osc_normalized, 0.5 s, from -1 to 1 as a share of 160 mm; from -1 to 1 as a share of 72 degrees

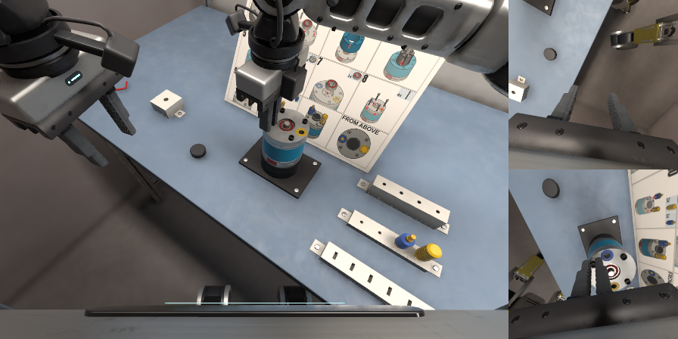R 401 -25 146, 1 1 -100, 79 -61 0, 9. L 313 199 195, 0 0 -100, -93 36 0, 50. Base. Head 0 57. Camera 110 0 440, 54 0 -84, 0 -100 0

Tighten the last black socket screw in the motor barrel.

[0.000, 0.001, 0.000, 0.000, 0.000, -0.590, 0.89, 0.000, 0.000, 0.000, 0.000, 0.000, 0.000, 0.09, 0.000, 0.000, 0.000, 0.000, 0.000]
